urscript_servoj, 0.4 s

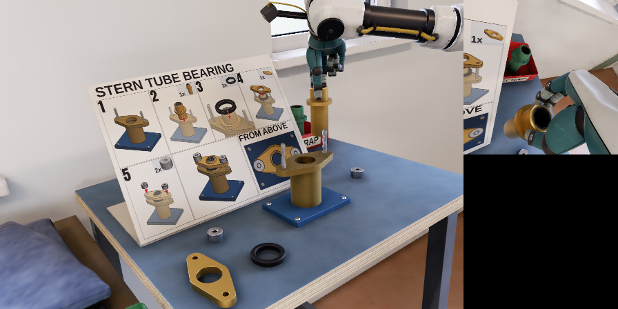R joints -2 50 109 13 -108 96, 351 -539 191, 0 0 -100, -1 -100 0, 29, tips 16 23 124, 24 67 126, 6 67 126, -10 43 55, -22 42 51. Torso joints 457. Base. Camera 340 350 383, 22 -91 -34, -98 -20 -9
servoj([-0.0265, 0.8654, 1.9024, 0.2259, -1.8786, 1.6679])
rq_move(177)
set_thumb([0.016, 0.023, 0.124])
set_index([0.024, 0.067, 0.126])
set_middle([0.006, 0.067, 0.126])
set_ring([-0.010, 0.043, 0.055])
set_little([-0.022, 0.042, 0.051])
set_torso([0.457])
set_base([0.000, 0.000, 0.0000])

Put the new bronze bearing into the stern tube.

servoj([0.1340, 0.6266, 1.9114, -0.0266, -1.9912, 1.4333])
rq_move(217)
set_thumb([0.019, 0.058, 0.111])
set_index([0.021, 0.047, 0.119])
set_middle([0.006, 0.050, 0.118])
set_ring([-0.010, 0.044, 0.055])
